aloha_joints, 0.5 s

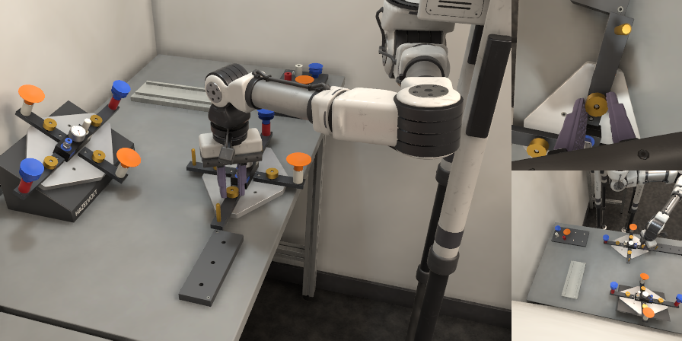R joints -102 97 95 128 -93 -82 35, 536 232 900, 0 0 -100, 88 48 0, 25. Torso joints 648. Base. Camera 214 1105 1573, 25 -79 -56, -96 -29 -1
[-1.782, 1.700, 1.650, 2.242, -1.627, -1.426, 0.616, 0.22, 0.648, 0.000, 0.000, 0.000]

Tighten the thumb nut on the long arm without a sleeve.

[-1.781, 1.668, 1.642, 2.237, -1.608, -1.457, 1.712, 0.00, 0.651, 0.000, 0.000, 0.000]
